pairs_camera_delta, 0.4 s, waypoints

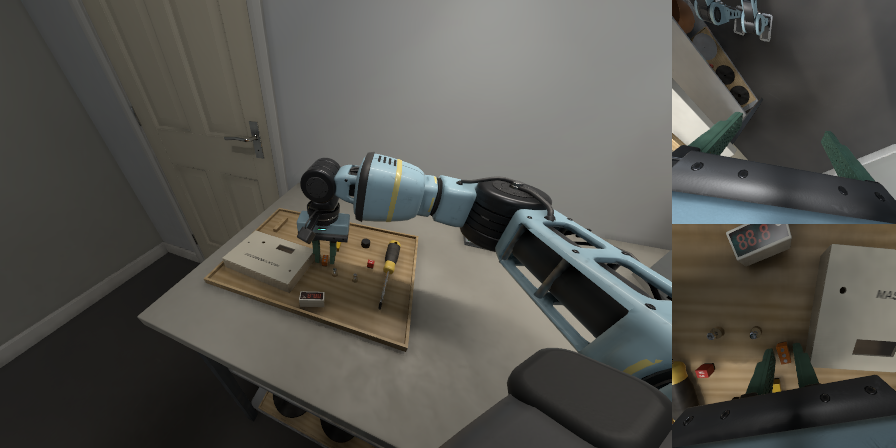R -27 84 558, 0 81 58, -99 -8 10, 26. L -417 190 104, 0 81 59, -91 25 -34, 110. Base. Head -25 36. Camera 423, 0 -81 -59

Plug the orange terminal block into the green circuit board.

R: position x=+0 y=+1 z=+0 grip=-26 | L: position x=+0 y=+1 z=+0 | base forward=+0 left=+0 turn_left=+0.0
